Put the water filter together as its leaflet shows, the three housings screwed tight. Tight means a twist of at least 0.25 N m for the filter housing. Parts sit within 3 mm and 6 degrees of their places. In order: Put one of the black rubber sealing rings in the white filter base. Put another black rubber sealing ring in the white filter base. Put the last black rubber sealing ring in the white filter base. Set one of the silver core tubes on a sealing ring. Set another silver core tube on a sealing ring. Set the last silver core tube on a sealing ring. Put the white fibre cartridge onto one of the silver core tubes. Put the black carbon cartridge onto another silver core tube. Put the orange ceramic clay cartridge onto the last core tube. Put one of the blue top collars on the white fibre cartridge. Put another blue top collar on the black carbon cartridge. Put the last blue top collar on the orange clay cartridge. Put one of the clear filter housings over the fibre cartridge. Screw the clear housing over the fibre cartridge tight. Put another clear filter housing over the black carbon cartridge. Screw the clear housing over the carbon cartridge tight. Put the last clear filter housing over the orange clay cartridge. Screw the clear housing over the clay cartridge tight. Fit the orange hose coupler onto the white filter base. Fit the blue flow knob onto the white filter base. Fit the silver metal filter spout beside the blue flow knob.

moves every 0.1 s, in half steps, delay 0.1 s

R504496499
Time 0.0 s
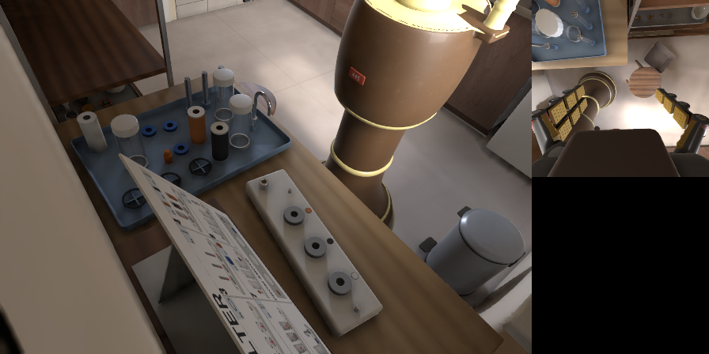C550 R486609513500600500443500582132e557462503

R503498491
R503498477500502500500
R503500449500508500500
R502502417500520500500
R502506389500538500500
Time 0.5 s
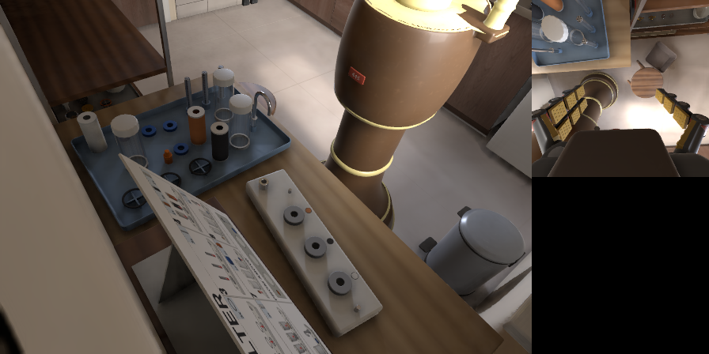C550 R486610507500600500446500584132e556462501

R501508370500558500500
R500508365500572500500
R500508363498578500500
R500508363498580500500
R501508360498580500500
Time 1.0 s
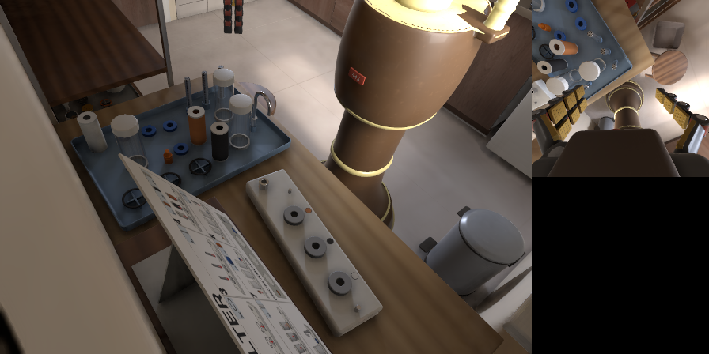C550 R486613473500600501499499600132e554464487

R499506361498580502500
R501508360496580503500
R500508363496576501500
R500508366496568501500
R500508381498552500500
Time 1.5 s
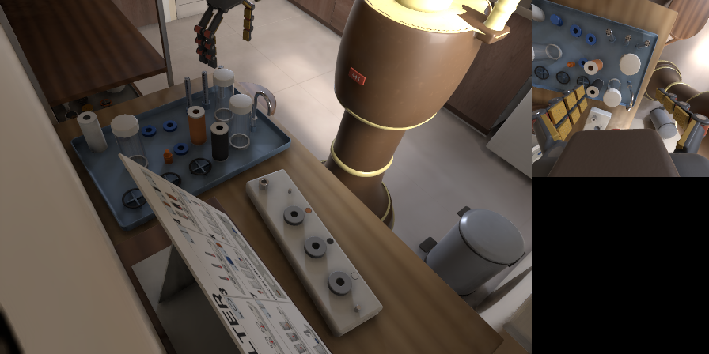C550 R485615438500600501563499577132e552469469

R499506401498534500500
R500502431496518501500
R500500458
R501498480
hold
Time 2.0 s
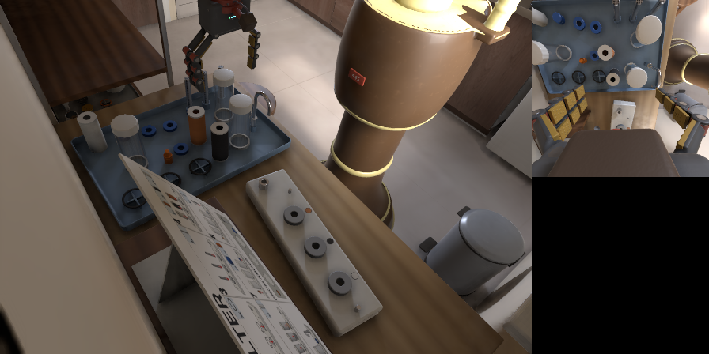C550 R485617418500600501579500561132e550474458

hold
hold
R500498502500500500500
hold
B502499500
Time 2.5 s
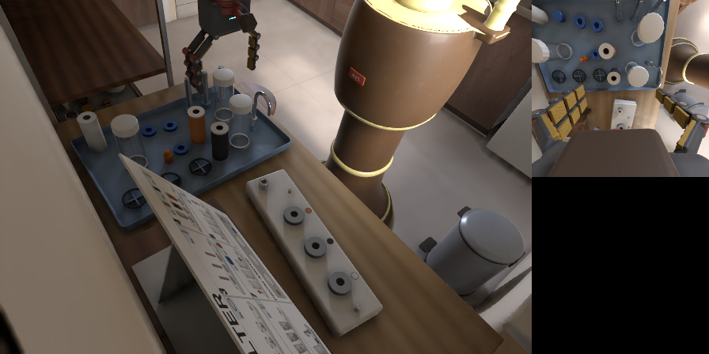C550 R485617418500600500579500562132e550474457

B508497500
B515494500
B523491500
B529489500
B532488500
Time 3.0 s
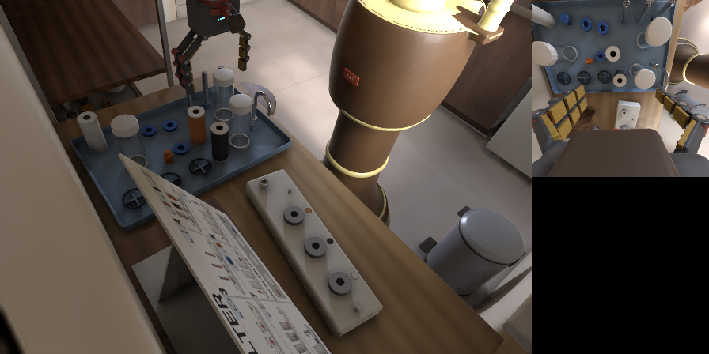C550 R478617416500600500579500562132e544475456

B533488500
B532488500
B530489500
B524491500
B517493500
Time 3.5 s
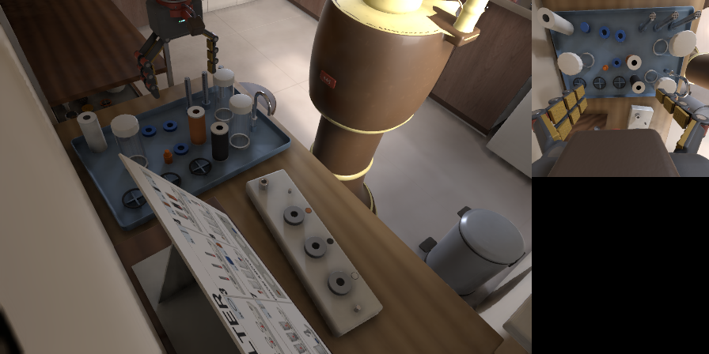C550 R461617411500600500579500562132e528474452

R505496503 B509496500
hold
hold
hold
hold
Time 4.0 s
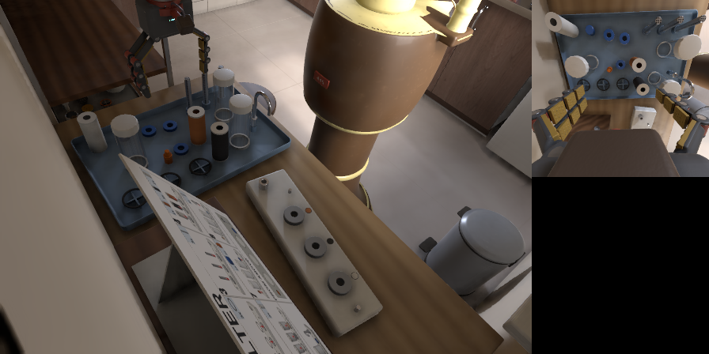C550 R458617411500600500579500562132e523474451

hold
hold
hold
hold
hold
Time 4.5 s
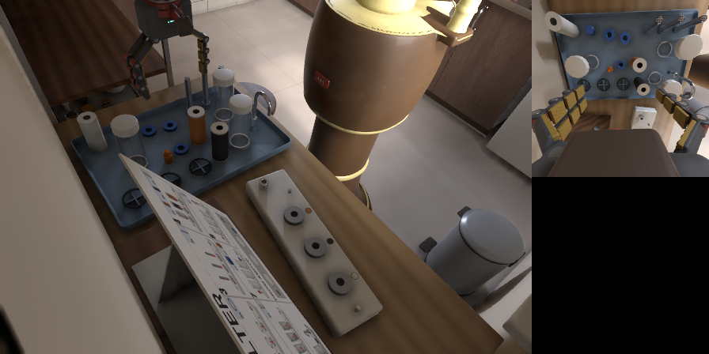C550 R458617411500600500579500562132e523474450

hold
R504510499500498500500
R509524495500492500460
R517544489500478500460
R518554485500462500460
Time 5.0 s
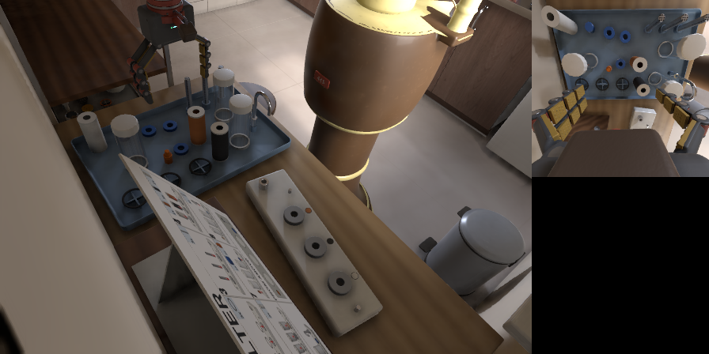C550 R459621410500600500576500565132e522476449

R524568482500442500500
R525576480498430500500
R530586481498426500460
R528586482498426502460
R524586482498434502464
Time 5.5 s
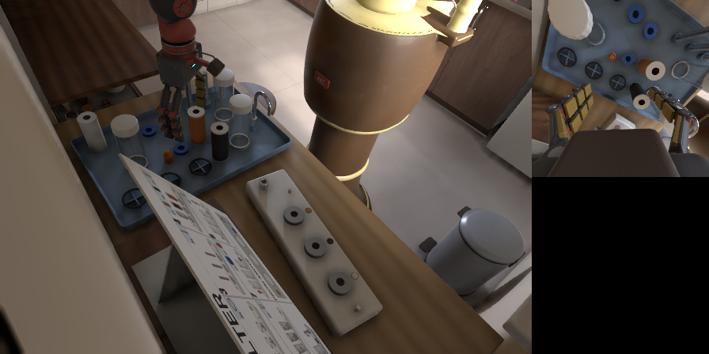C550 R465640405501600501531499595108e518486442

R522586483498446500500
R517582489498466500500
R513574494498484500500
R508552497
R504532499
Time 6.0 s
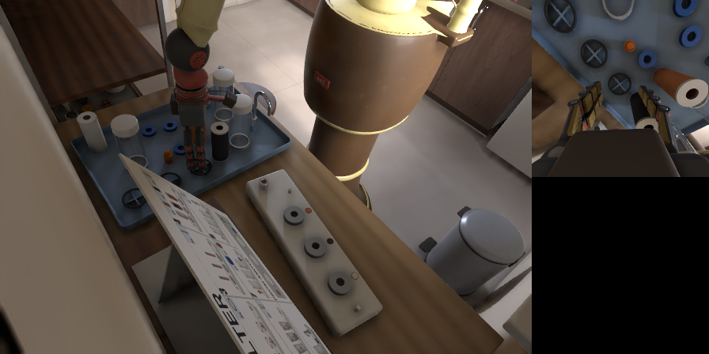C550 R469661401501600501497499600076e513501434

R500512502498500502500
hold
R500496502
hold
hold
hold
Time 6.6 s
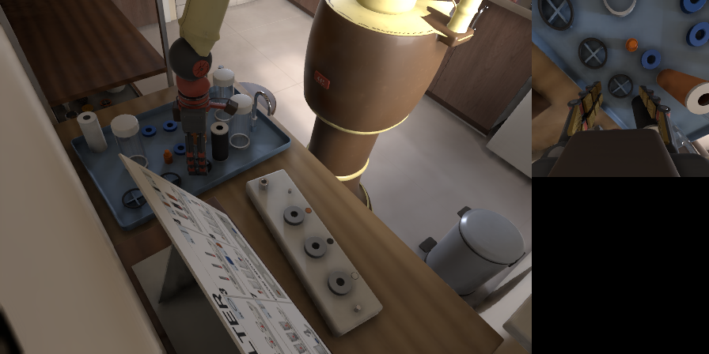C550 R469664400500600500497500600076e512504433

R501496504
R501494506
hold
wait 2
R502510502
R502524502
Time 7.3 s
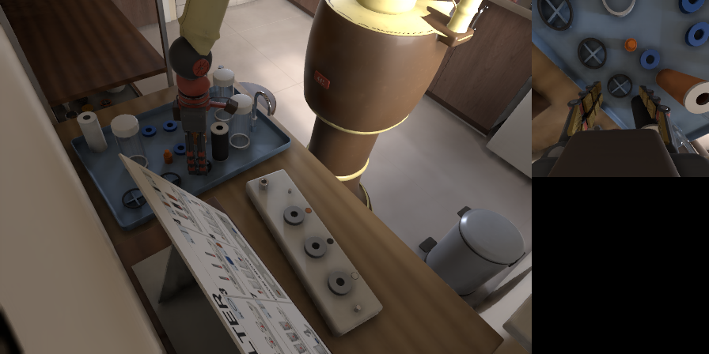C550 R470664401500600500497500600076e512504433

R504530501500500498500
R500522502
R500510502
hold
hold
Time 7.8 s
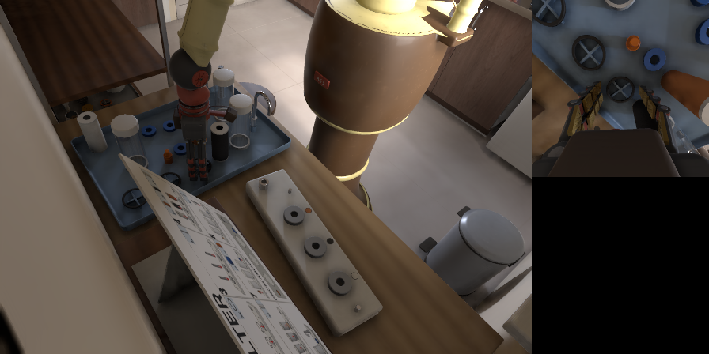C550 R470670401501600500497500600076e510509432

R500496502500500500476
hold
hold
hold
hold
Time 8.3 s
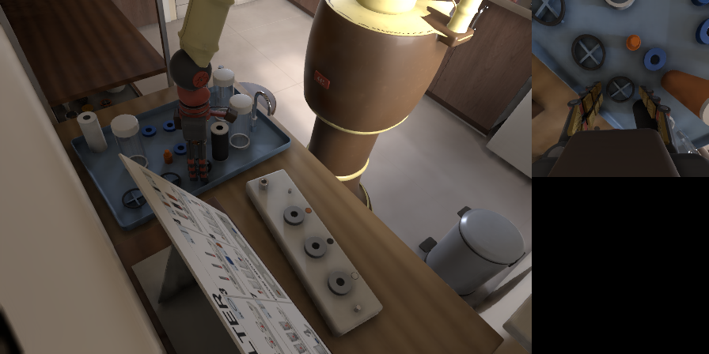C550 R470670401501600500497500600076e510509431

hold
hold
hold
hold
R501498504500500500492
hold
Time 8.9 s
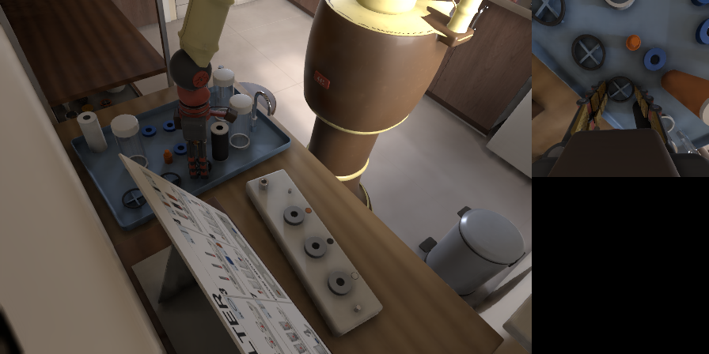C550 R470670401500600500497500600058e510509432

hold
hold
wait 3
R502482502
R502464502
R504430497
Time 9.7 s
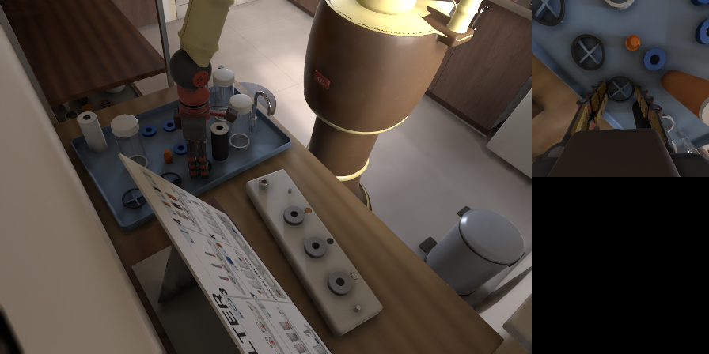C550 R470670401501600500497500600057e511508432

R511408492
R521392479500498500500
R535394466500498500500
R551410448500496500500
R565434434500494498500
